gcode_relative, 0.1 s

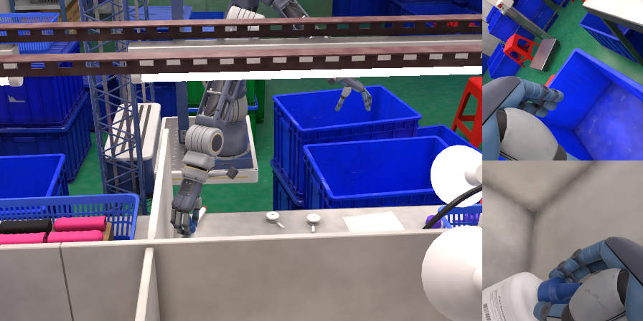R 97 -650 164, 0 0 -100, -50 -87 0, 23, tips 13 21 104, 17 56 106, 3 56 105, -10 49 102. L 616 -108 240, 0 0 -100, -100 0 0, 81, tips 13 10 103, 18 -89 104, 3 -89 105, -11 -90 102. Camera 158 -1863 980, 5 88 -46, 100 -6 -1

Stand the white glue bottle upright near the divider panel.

T1 G91 G1 X1.9 Y5.3 Z-0.3 A0.0 B0.0 C0.0 S8.0
